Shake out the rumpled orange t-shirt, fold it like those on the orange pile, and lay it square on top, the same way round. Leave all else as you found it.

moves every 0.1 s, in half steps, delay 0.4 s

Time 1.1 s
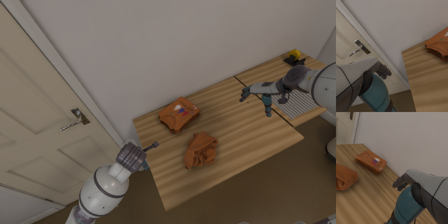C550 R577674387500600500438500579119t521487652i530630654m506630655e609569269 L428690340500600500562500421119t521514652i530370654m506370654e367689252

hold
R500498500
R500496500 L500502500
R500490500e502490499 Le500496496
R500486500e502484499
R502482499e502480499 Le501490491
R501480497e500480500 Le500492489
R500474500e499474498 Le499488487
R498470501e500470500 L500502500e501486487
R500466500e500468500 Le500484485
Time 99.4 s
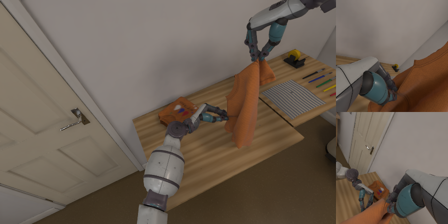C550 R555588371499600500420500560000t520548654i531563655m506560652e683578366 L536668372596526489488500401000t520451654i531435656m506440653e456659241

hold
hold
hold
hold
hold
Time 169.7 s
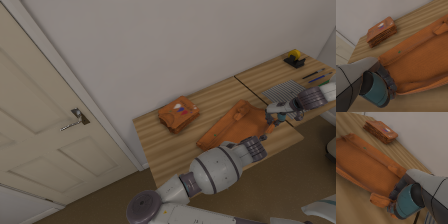C550 R609715388511599488433516572000t521548653i530566655m505563654e727611372 L542721342514598486570481431000t521445650i530431653m506433652e455655272

R471498531493500492500 L486498514495500493500
R470504533493500492500 L486502514495500493500
R467506535493500492500 L486504512493500492500e494486496
R464508534493500492500 L486504512493502492500e497486497
R466508533493500492500 L487504512493502492500e497490497
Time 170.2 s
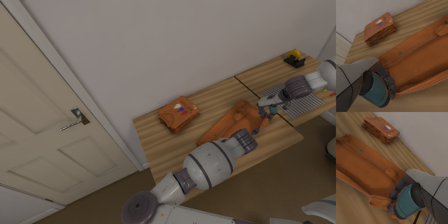C550 R602710395518597481434526570000t521548653i530566655m505563653e716605378 L539719345520596480568472432000t521445650i530431653m506433652e453651270

R467508530493500494500 L487506512493500494500
R473510528493500494500e452504515 L488506509493500494500
R476512527493500494500e451502513 L488506509495500493500
R477516524495500493500 L488508509495500493500
R479520523496500495500 L488512509493500494500
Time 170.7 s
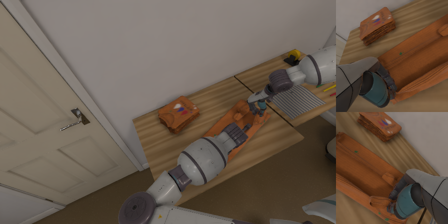C550 R593712404525593474436536568000t521548653i530566655m505563653e701604384 L536720348526593474565463434000t521445650i530431653m506433652e452648269

R481524523494500496500 L490512508493500494500
R483528522493500494500 L493512509495500493500
R483530522496500495500 L491512510496500495500
R485526517497500497500 L492510507496500495500
R492520512499500496500 L493506505497500497500
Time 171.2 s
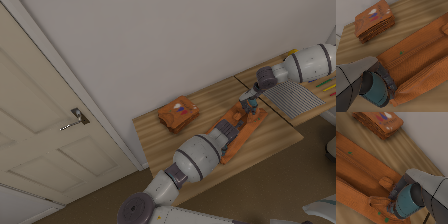C550 R587715410530590468438544566000t521548653i530566655m505563653e689606387 L533722350531590468563456436000t521445650i530431653m506433652e452648268

R497510508499500498500
hold
R500500500
hold
hold
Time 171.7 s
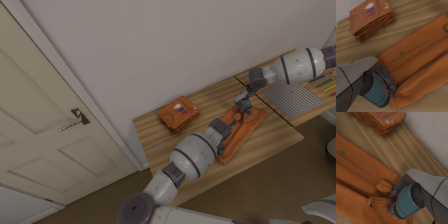C550 R583722415534587464440549563000t521548653i530566655m505563653e681612389 L531724352535587465561450438000t521445650i530431653m506433652e452648269

hold
hold
R498502501 L499500503
R497504503 L495502504
R494504507 L492504507
R492504507 L488504509
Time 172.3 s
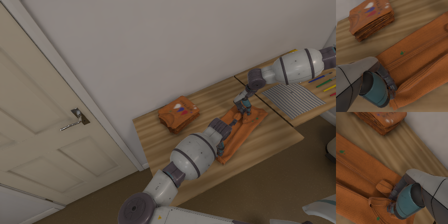C550 R583723415534587464440550563000t521548653i530566655m505563653e680613389 L531724352535587465561451438000t521445650i530431653m506433652e452648269

R491506506 L489504511
R491506506 L489506511
R494502507 L492504507
L494502507t505474488m500508497
Rt503526489i499484493m501497497 Lt503485493i499513494m500503498
